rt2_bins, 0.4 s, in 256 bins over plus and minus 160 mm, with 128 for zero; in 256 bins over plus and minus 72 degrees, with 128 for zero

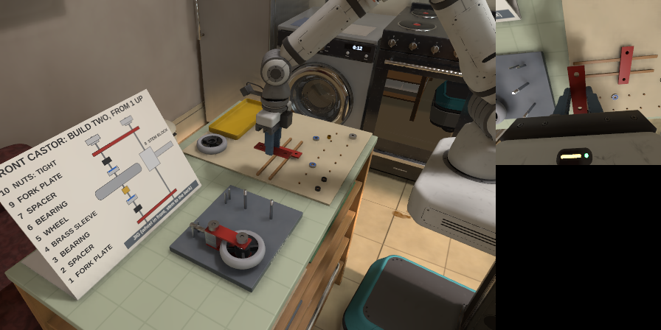R 520 279 915, 0 0 -100, 10 -100 0, 29. Camera 87 975 1453, 48 -65 -59, -81 -59 -1

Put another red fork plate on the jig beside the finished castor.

0 101 195 127 128 128 128 213
